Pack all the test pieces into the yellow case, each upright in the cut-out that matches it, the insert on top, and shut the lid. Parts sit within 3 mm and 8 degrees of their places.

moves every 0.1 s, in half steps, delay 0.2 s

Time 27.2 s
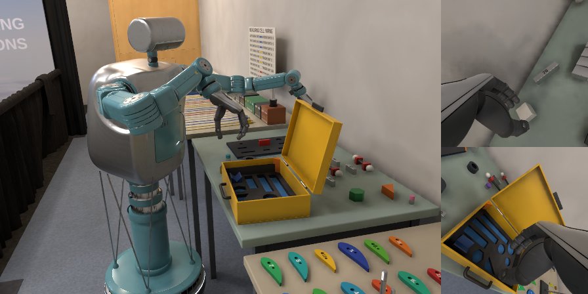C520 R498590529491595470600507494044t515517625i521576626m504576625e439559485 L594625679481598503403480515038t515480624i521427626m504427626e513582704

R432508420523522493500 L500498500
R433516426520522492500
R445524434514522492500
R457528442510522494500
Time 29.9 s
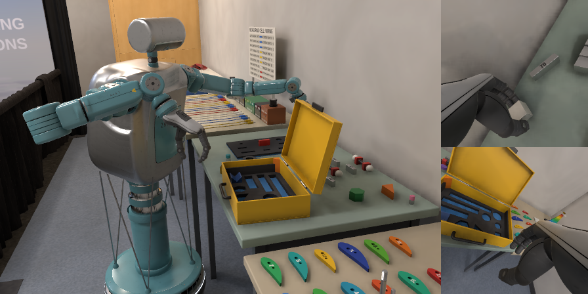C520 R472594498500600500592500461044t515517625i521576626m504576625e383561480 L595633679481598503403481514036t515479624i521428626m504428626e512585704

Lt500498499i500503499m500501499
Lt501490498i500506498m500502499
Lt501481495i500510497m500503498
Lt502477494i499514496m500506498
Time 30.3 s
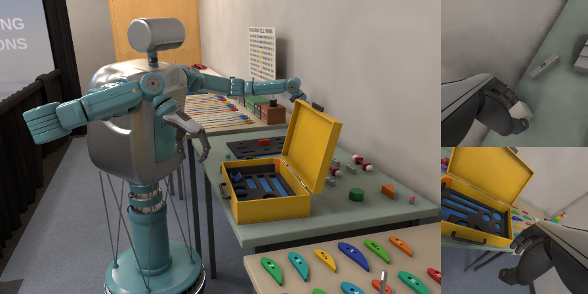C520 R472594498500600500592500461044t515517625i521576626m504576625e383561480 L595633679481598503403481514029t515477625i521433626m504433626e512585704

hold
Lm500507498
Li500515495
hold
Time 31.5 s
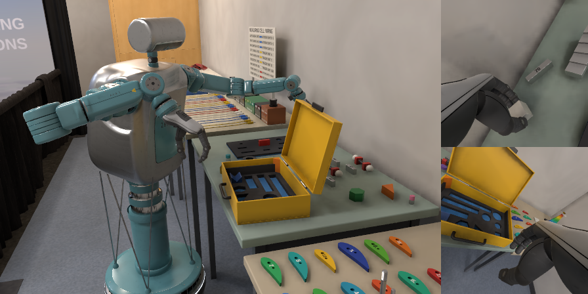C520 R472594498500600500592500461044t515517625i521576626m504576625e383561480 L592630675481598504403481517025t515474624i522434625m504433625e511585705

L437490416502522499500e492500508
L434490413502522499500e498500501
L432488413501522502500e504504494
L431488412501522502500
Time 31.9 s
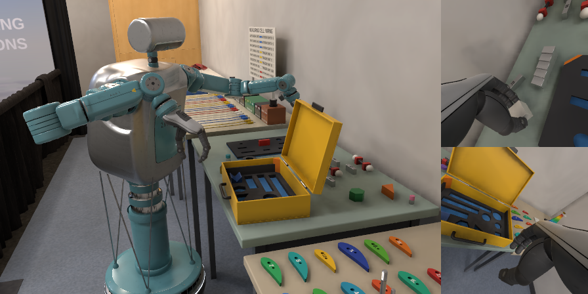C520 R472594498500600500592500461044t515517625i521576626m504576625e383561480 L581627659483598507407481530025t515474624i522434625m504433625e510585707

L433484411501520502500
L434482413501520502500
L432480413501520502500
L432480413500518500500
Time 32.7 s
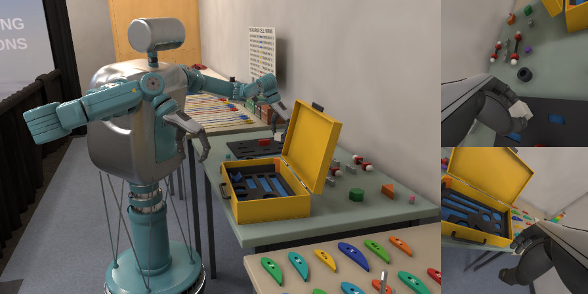C520 R472594498500600500592500461044t515517625i521576626m504576625e383561480 L554621625486598513418481554025t515474624i522434625m504433625e515590695

L432480413502518499500e523500424
L432480413500518500500e519496421
L432480413500518500500e517494415
L432482413501518502500e518480417
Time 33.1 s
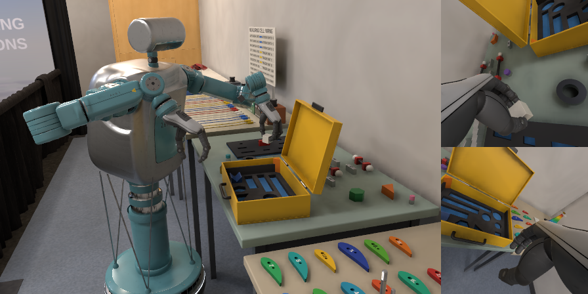C520 R472594498500600500592500461044t515517625i521576626m504576625e383561480 L539616607488598517426480564025t515474624i522434625m504433625e521591680

L432484413503518501500e513474415
L432484413502518499500e507468413
L433486415500520500500e504466414
L439488421500520500500e498472421
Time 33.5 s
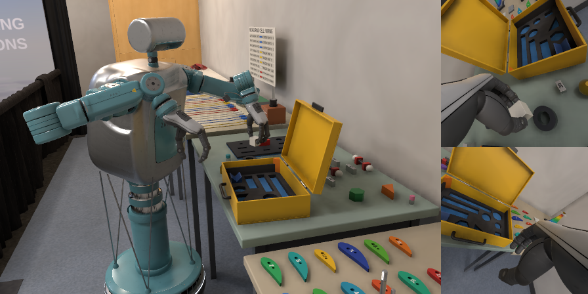C520 R472594498500600500592500461044t515517625i521576626m504576625e383561480 L523612586490598520437479574025t515474624i522434625m504433625e524588661

L446488431500520500500e493470431
L456486445500520500500e496462448
L465488458500516500500e497462462
L477494471500512500500e498470475
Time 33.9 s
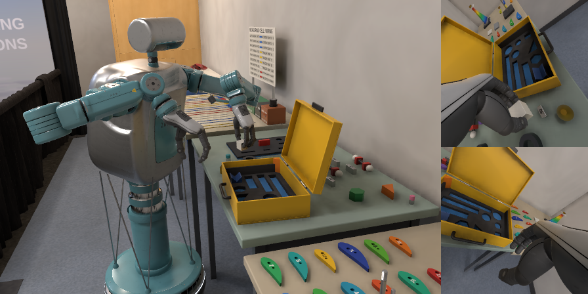C520 R472594498500600500592500461044t515517625i521576626m504576625e383561480 L510610569494597522448478583025t515474624i522434625m504433625e524581644

L486496482e499478487
L492498492500504500500e500488496
hold
hold
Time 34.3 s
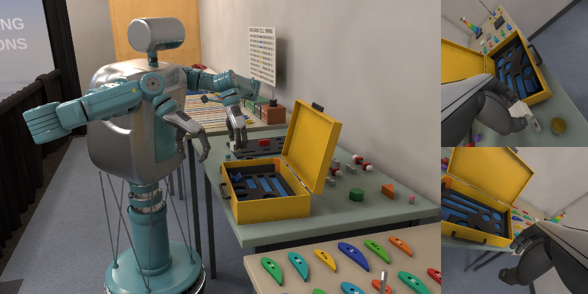C520 R472594498500600500592500461044t515517625i521576626m504576625e383561480 L505608563496597523456478587025t515474624i522434625m504433625e523574638

hold
B500499501
B499495505
B499488511
B499482516
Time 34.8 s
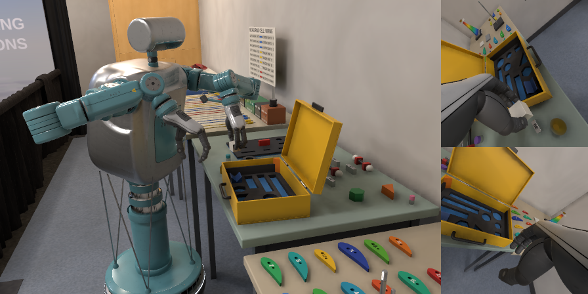C520 R472594498500600500592500461044t515517625i521576626m504576625e383561480 L504608562497597523456478587025t515474624i522434625m504433625e523574638

B498477521
B497471527
B497465532
B498460536
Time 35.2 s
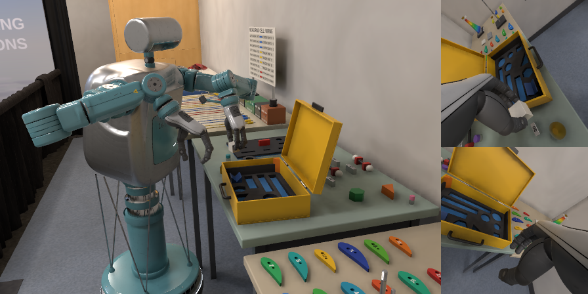C520 R474594495500600500594500465044t515517625i521576626m504576625e386561472 L504608561495597523452478585025t515474624i522434625m504433625e519574637

B498456540
B497452545
B497447549
B497443553
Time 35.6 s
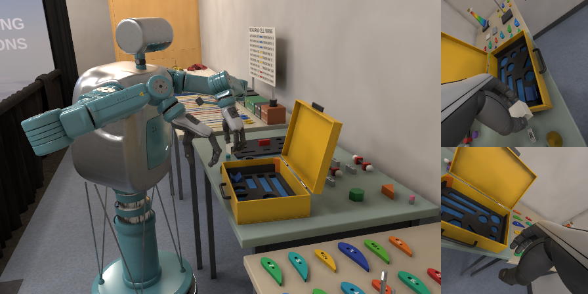C520 R479594488500600500597500474044t515517625i521576626m504576625e395561455 L502608557493597522444478580025t515474624i522434625m504433625e508574634

Lt503479494i498514496m501508497 B497440556
B497437558
B497435560
B497433562
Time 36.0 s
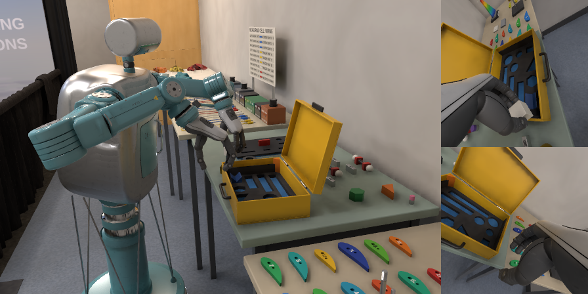C520 R489594478500600500600500492044t515517625i521576626m504576625e411561432 L500608549489597521431478569025t515474624i521434625m504433625e493574627

B497431564
B497429565
B497429566
B497429566
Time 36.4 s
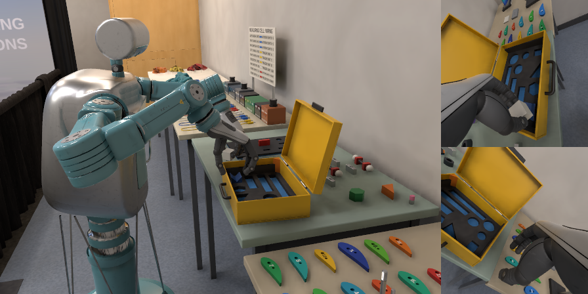C520 R502594469500600500599500511044t515517625i521576626m504576625e434561409 L499608541486597518419478554025t516474624i520434626m505433625e478574616

B497429565
B497430564
B497432563
Lt501480494m500507497 B497434562
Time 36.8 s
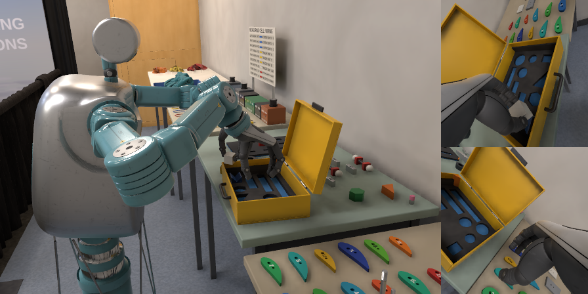C520 R518594462500600500595500531044t515517625i521576626m504576625e463561389 L500608532482597515409478536025t516473624i520434626m505433625e464574601

B497436559
B497438556
B497442554
B497446551
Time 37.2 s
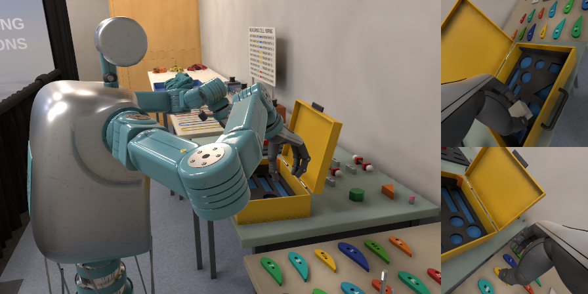C520 R534594459500600500587500549044t515517625i521576626m504576625e494561377 L502608524480597511404478518025t516474624i520434626m505433625e453574585

B497450547
B497454542
B497459538
B497464534
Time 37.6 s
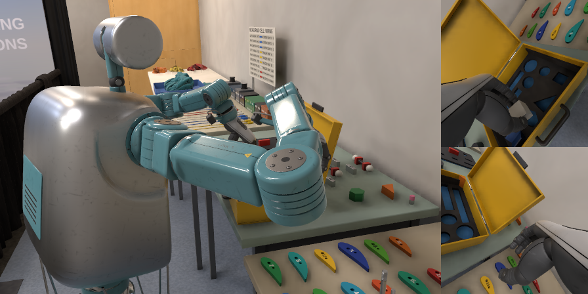C520 R547594459500600500578500562044t515517625i521576626m504576625e521561372 L505608518478597508403478503025t515474624i520434626m505433625e448574570

B497469529
B498474523
B498480518
B499486513
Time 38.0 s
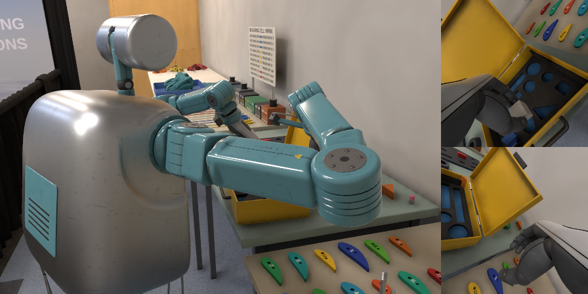C520 R556594460500600500571500570044t515517625i521576626m504576625e539561370 L508608514477597505403478492025t515474624i520434626m505433625e445574560

L498498501 B499492508
hold
hold
Lt500480494i500515496
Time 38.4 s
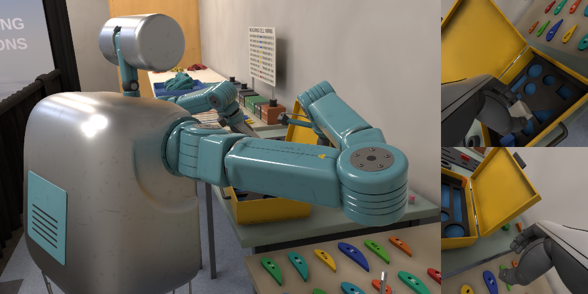C520 R559594460500600500568500573044t515517625i521576626m504576625e547561370 L509608513477597505403478488025t515474624i520434626m505433625e444574556

hold
hold
L500502494
L501508487
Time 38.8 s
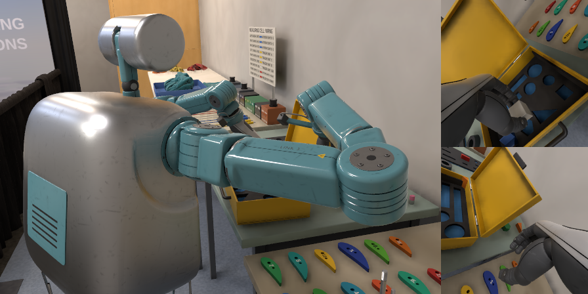C520 R559594460500600500568500573044t515517625i521576626m504576625e546561370 L509608513477597504403478488025t514473624i521434626m505433625e444574556

L505514476
L511520463500502500500
L512530450
L509538438499500498500
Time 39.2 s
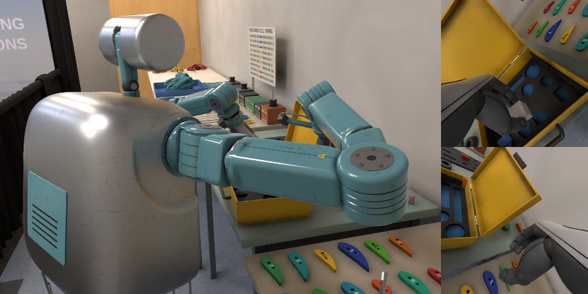C520 R559594460500600500568500573044t515517625i521576626m504576625e546561370 L510609510477597505403478488025t514473624i521434626m505433625e446574554

L504538431499498498500
L500532433500496500500
L500532448e524502473
L499534466500498500500e514490486
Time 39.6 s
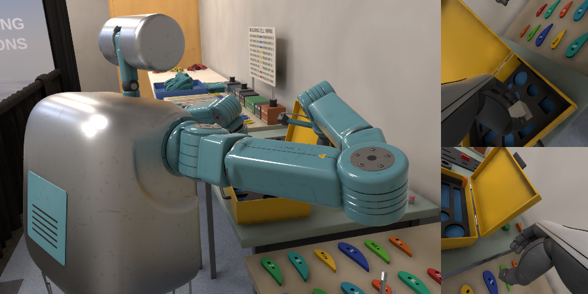C520 R559594460500600500568500573044t515517625i521576626m504576625e546561370 L511617497477597504403478488025t514473624i521434626m505433625e452579547

L499528483e507494495
L500518494
L500508500t503480494
hold
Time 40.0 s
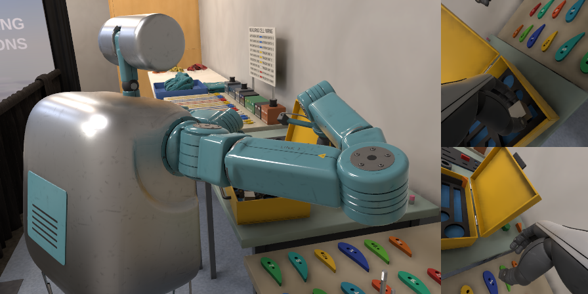C520 R559594460500600500568500574044t515517625i521576626m504576625e546561370 L511623490477597504403478486025t514473624i521434626m505433625e455578543

L500500500
L500500500
hold
L498504501499498498500
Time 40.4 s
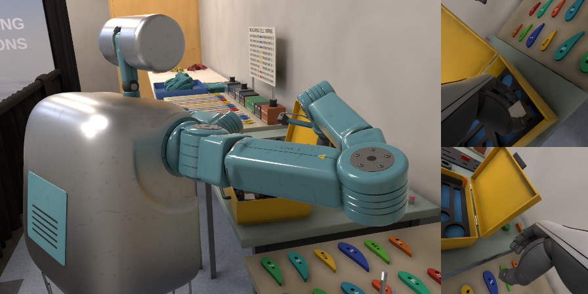C520 R559594460500600500568500573044t515517625i521576626m504576625e546561370 L511625489477597504403478486025t515473624i521434626m505433625e455579543

L497514503497496497500
L497520503497496497500
L499516503
L501508497
L501502493
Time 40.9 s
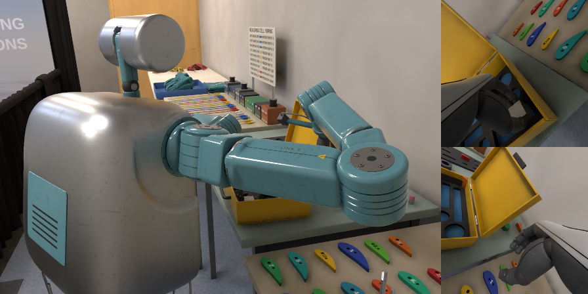C520 R559594460500600500568500573044t515517625i521576626m504576625e546561370 L511627490479598502403479485025t515473624i521434626m505433625e454581544

L501502493496500500500
L500502500487498499500
L502502504487498499500
L505502507493500499500
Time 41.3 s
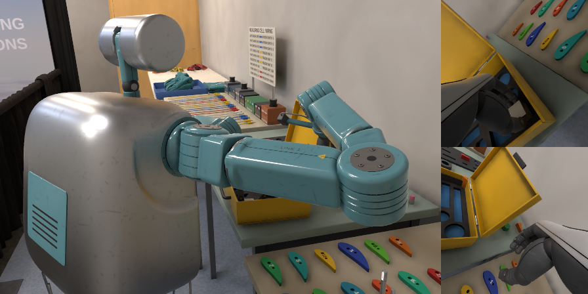C520 R559594460500600500568500573044t515517625i521576626m504576625e546561370 L511628489479598501403479485025t514473624i521434626m505433625e454582544

L506502504498500496500
L503502503500500494500
L498502501501500491500
L498504501503500490500
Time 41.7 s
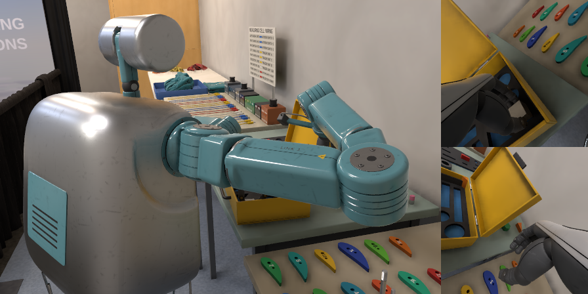C520 R559594460500600500568500573044t515517625i521576626m504576625e546561370 L512629490480598495403480485025t514474624i521434626m505433625e451584546

L498506501501500491500
L496510500500500496500
L496510500
hold
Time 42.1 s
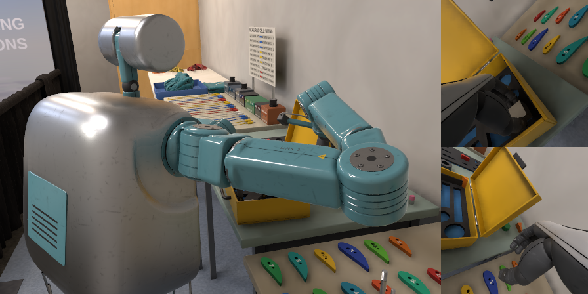C520 R559594460500600500568500573044t515517625i521576626m504576625e546561370 L511629490486599495402486485025t515474624i521435626m505434625e450585547

hold
L500504500t501489498i500507498m500503499
Lt500501500i500501500m500501500
Li500499500m500499500
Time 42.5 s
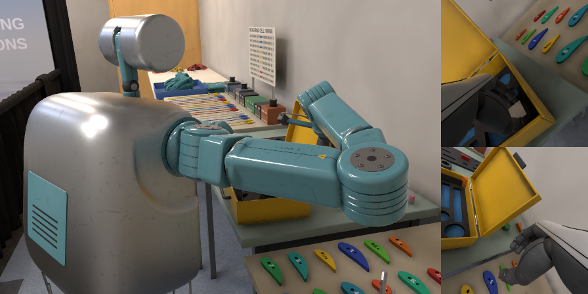C520 R559594460500600500568500573044t515517625i521576626m504576625e546561370 L511630489487599495402487485025t515474624i521434626m505433625e449586547

Lt500501500i500498500m500498500
Lt500501500i500497500m500497500
L498500501t500502500i500495501m500497500
L500496500t501503499i500494500m500496500
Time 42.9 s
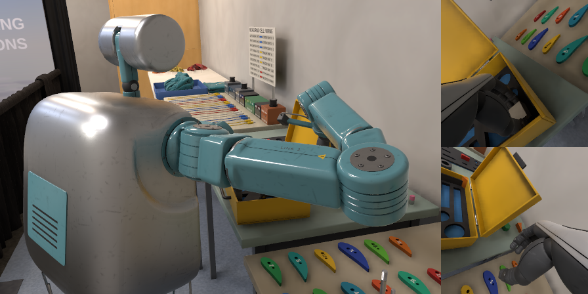C520 R559594460500600500568500573044t515517625i521576626m504576625e546561370 L511631490487599495402487485029t514477625i521434625m505432625e449586547

L500490500i500493500m500496500
L504478500t500504499i500494500m500499500
L507464501499498498500t500505500i500499500
L508454503i500501500m500501500
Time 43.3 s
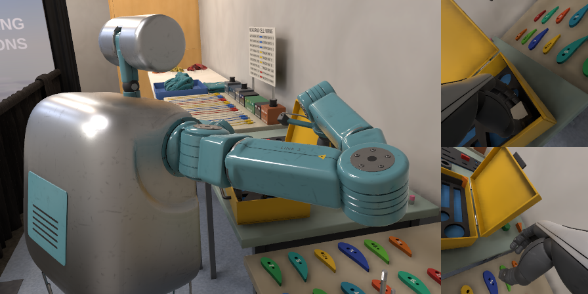C520 R559595460500600500568500573044t515517625i521576626m504576625e546561370 L511629490487599495402486485034t515477624i521428625m505428625e449586547

L509448505500498500500t500499501i500500501e510466503
L507452506i500499500
L502460506t500497500i500500499
L502472504500502500500i500501499
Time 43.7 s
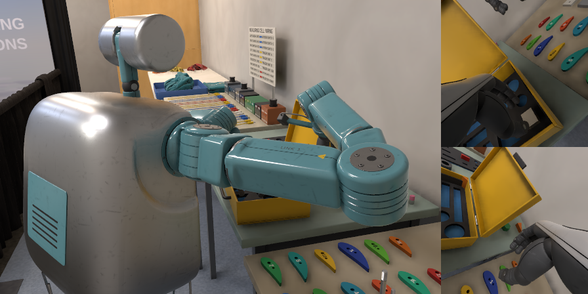C520 R559594460500600500568500573044t515517625i521576626m504576625e546561370 L513619490487599495402487484038t515481624i521427626m505429625e451581547

L502482504t500499500m500499500
L501494502501502502500
hold
hold
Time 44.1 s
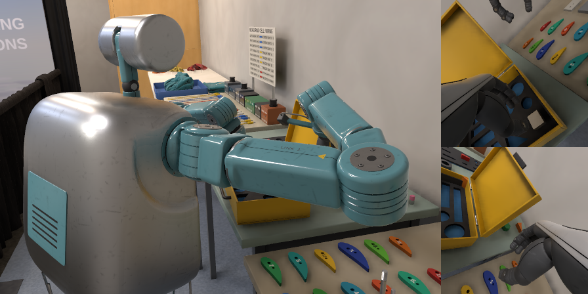C520 R559594460500600500568500573044t515517625i521576626m504576625e546561370 L513614491487599495402487485035t515478624i521428625m505429625e452577548

L496500506t500503500i500497500m500497500
L493502514t500506500i500494500m500494500
L487502527501496497500
L482500540501494497500
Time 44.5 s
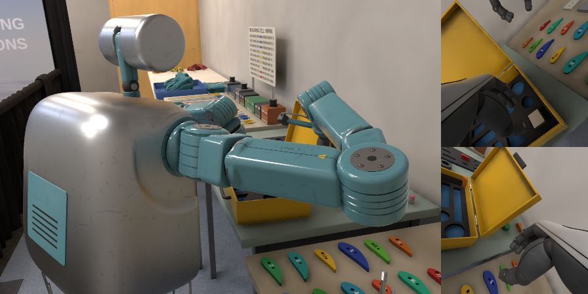C520 R559594460500600500568500573044t515517625i521576626m504576625e546561370 L513614492486599496402486485039t515480624i521426625m505426625e452577548

L478492557501488497500
L477486570501484497500
L475486586500482496500
L473488598502482495500e431490548
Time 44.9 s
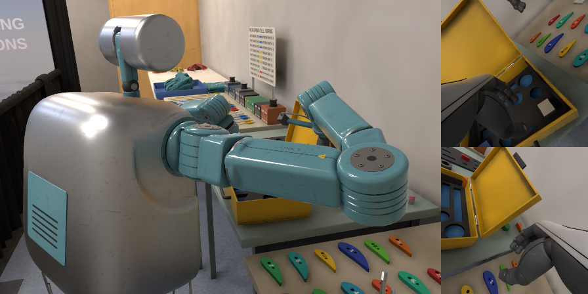C520 R559594460500600500568500574044t515517625i521576626m504576625e546561370 L509613502489599495403488479047t515484624i521422625m505422625e446577554

L471494603504482494500e426490546
L471498603505484496500e422494541
L469502604503484497500
L469504604503484497500
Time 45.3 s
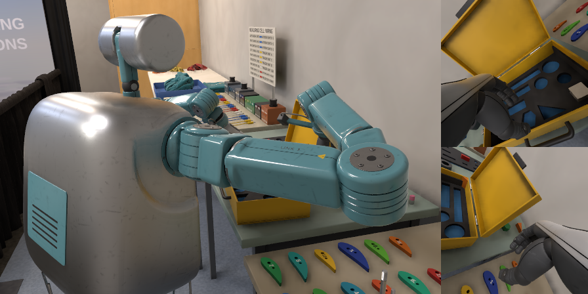C520 R559594460500600500568500574044t515517625i521576626m504576625e546561370 L503611522494600496406493466047t515484624i521422625m505422625e431576563

L471512603503484497500
L477518602503486497500
L484526602503486497500
L486532599503488497500
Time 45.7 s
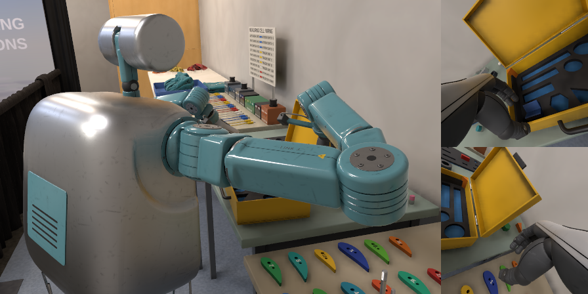C520 R559594460500600500568500574044t515517625i521576626m504576625e546561370 L498613542496600497410495457047t515484624i521422625m505422625e415576569

L488536587503490497500
L492538575504490498500e472506501
L496538554504492498500
L498536538
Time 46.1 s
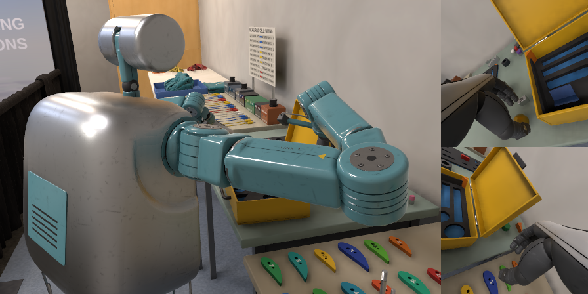C520 R559594460500600500568500573044t515517625i521576626m504576625e546561370 L495620564499600498414498448047t515484624i521422625m505422625e404579571

L498528520502498499500
L499520509
hold
hold
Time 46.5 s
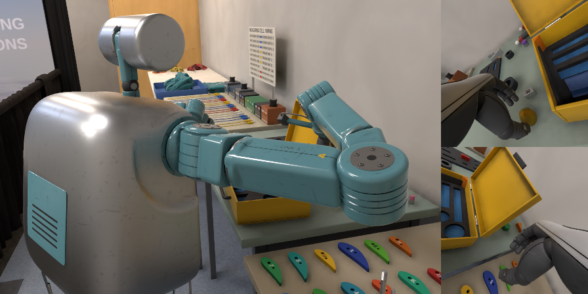C520 R559594460500600500568500573044t515517625i521576626m504576625e546561370 L494626571499600500416499446047t515484624i521422625m505422625e401581570

hold
L500510500t500496500i500502500m500502500
L501522502499500498500t500494500i500505500m500504500
L501530502m500504500
L501528502t500496500i500504500m500504500
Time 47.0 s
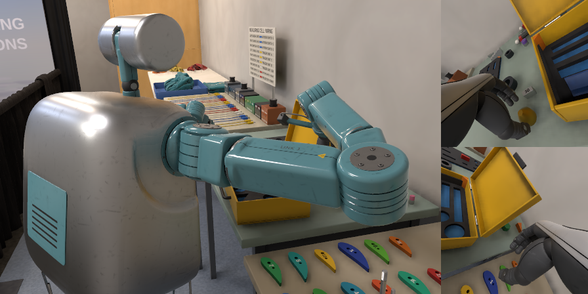C520 R559594460500600500568500573044t515517625i521576626m504576625e546561370 L494628571499600500416500446046t515483624i521422625m505422625e401582570

L500522500t500496500i500504500m500504500
L500514500t500501500i500504500m500504500
L500506500i500504500m499504500
Li500504500m499504500
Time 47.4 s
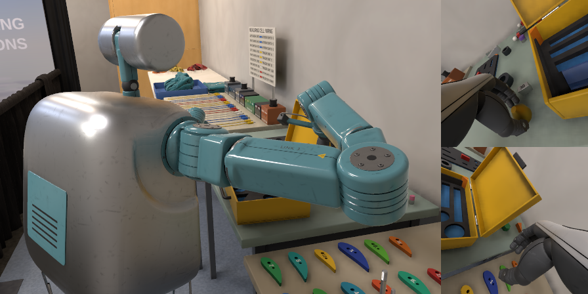C520 R559594460500600500568500573044t515517625i521576626m504576625e546561370 L494634572500600500416500446036t515478624i521428625m505427625e401584569

Li500504500m500504500
Li500499500m500504500
Lm500504500
Lm500504500
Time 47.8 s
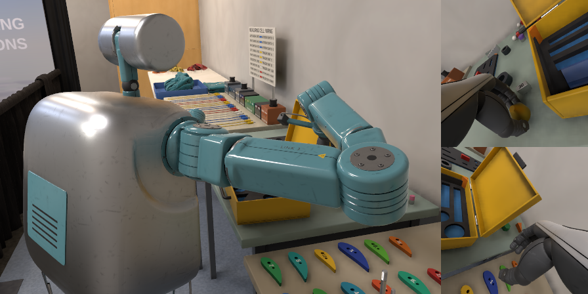C520 R559594460500600500568500573044t515517625i521576626m504576625e546561370 L494634572500600500416500446032t515480624i521432625m504432625e401585569

Lt501492499i500505499m500501499
Lt501487498i500509499m500502499
Lt501490498i500507499
Lt501489498i500506499m500503499
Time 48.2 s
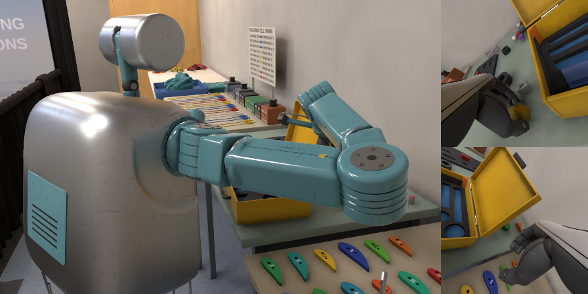C520 R559594460500600500568500573044t515517625i521576626m504576625e546561370 L494634572500600500416500446031t515479624i521432625m504435625e401585569

Lt501487498i500508498m501504499
L500496500t501486497m501504498
L502490499t501485496i499510497m500506498
L504476498
L504460494t501483496i499512497m500507498
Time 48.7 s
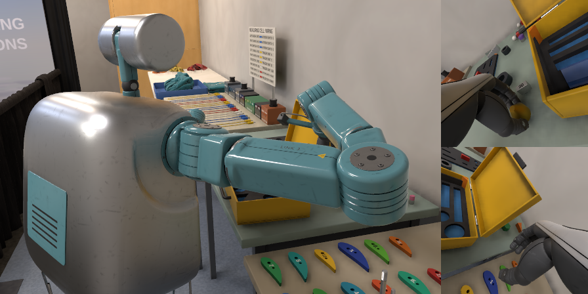C520 R559594460500600500568500573044t515517625i521576626m504576625e546561370 L494634572500600500416500446029t515477624i522433625m504434625e401585569

L509442485500502500500t501481496i500513497
L516432472503504501500t501479495i500514496m501507498e525468507
L526428453503506501500e539466506
L532432435502506504500m500508497e554470499
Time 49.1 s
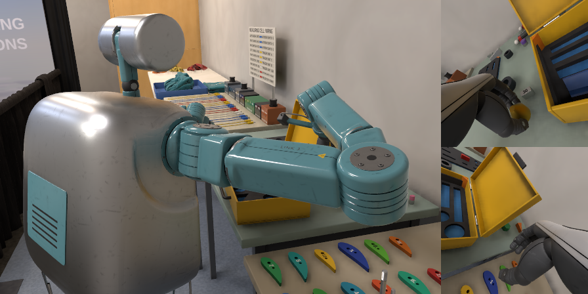C520 R559594460500600500568500573044t515517625i521576626m504576625e546561370 L495627570500600500416500446028t515477624i521434625m504435625e402582570

L538444419502506504500t502479494e568476492
L542460407503504501500e576484486
L543482400503504501500e580492480
L541504399503502501500
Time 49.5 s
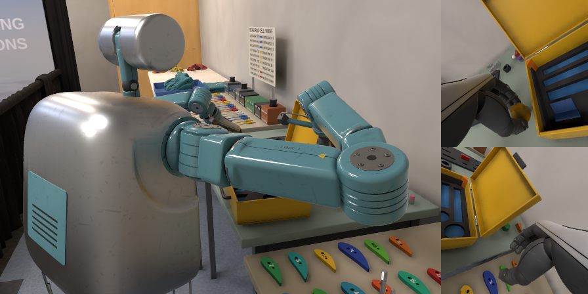C520 R559594460500600500568500573044t515517625i521576626m504576625e546560370 L502613557499600502414500450027t514477624i522434625m504435625e413576570

L537516396503504501500
L532520394503506501500
L529518393503510503500
L529514393504514505500
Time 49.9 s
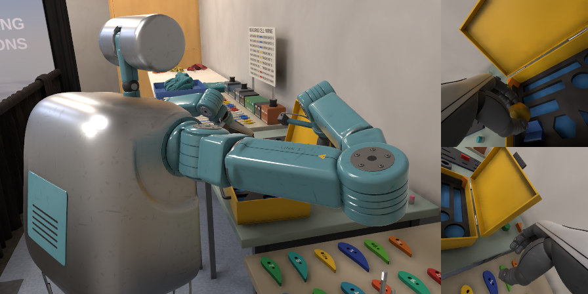C520 R559594460500600500568500573044t515517625i521576626m504576625e547561370 L510613536498600504412500452027t515477624i522434625m503435625e430576564

L529510393504518505500e572498444
L532510394505520502500e569494441
L532512400504518500500e562496440
L531520412504516500500e553490444
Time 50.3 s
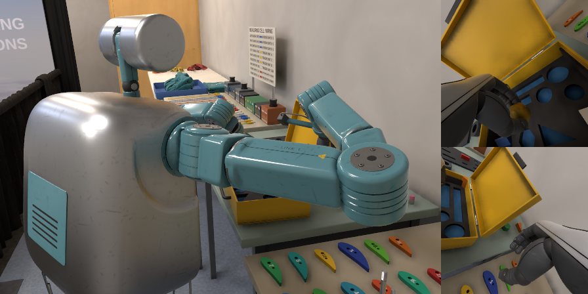C520 R559594460500600500568500573044t515517625i521576626m504576625e546561370 L516616513496600507408499460027t515477624i522434625m503435625e446578553

L524528432504512500500
L518534454504508498500
L511532474501506497500t503479494i498514495
L504524490
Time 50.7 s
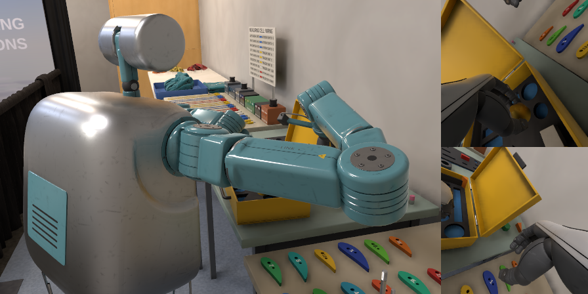C520 R559594460500600500568500573044t515517625i521576626m504576625e546561370 L523621495496599512404499471027t515477624i522434625m503435625e457577541

L501514497
L500506500500500500500
L500500500
hold
